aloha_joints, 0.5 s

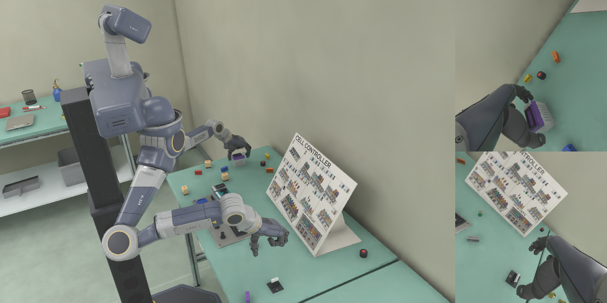R joints -42 -46 69 117 56 -60 -23, 309 -380 151, 0 0 -100, 100 9 0, 75, tips 15 2 124, 24 92 125, 6 91 125, -10 40 66, -22 39 59. L joints 8 12 13 81 3 -53 -33, 520 344 49, 2 25 -97, -100 9 0, 75, tips 15 -2 124, 23 -91 125, 6 -92 126, -10 -40 66, -21 -39 60. Torso joints 680. Base. Camera -68 -1171 986, 29 82 -49, 92 -38 -9
[0.136, 0.207, 0.226, 1.405, 0.054, -0.927, -0.572, 0.78, 0.015, -0.002, 0.124, 0.023, -0.091, 0.125, 0.006, -0.092, 0.126, -0.010, -0.040, 0.066, -0.021, -0.039, 0.060, -0.732, -0.803, 1.202, 2.045, 0.975, -1.048, -0.393, 0.78, 0.015, 0.002, 0.124, 0.024, 0.092, 0.125, 0.006, 0.091, 0.125, -0.010, 0.040, 0.066, -0.022, 0.039, 0.059, 0.680, 0.000, 0.000, 0.000]

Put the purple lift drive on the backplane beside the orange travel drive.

[0.135, 0.205, 0.226, 1.405, 0.054, -0.924, -0.573, 0.52, 0.015, -0.015, 0.124, 0.023, -0.078, 0.125, 0.006, -0.079, 0.126, -0.010, -0.040, 0.065, -0.021, -0.039, 0.060, -0.732, -0.803, 1.201, 2.045, 0.976, -1.048, -0.393, 0.78, 0.015, 0.002, 0.124, 0.024, 0.092, 0.125, 0.006, 0.091, 0.126, -0.010, 0.040, 0.066, -0.022, 0.039, 0.059, 0.680, 0.000, 0.000, 0.000]
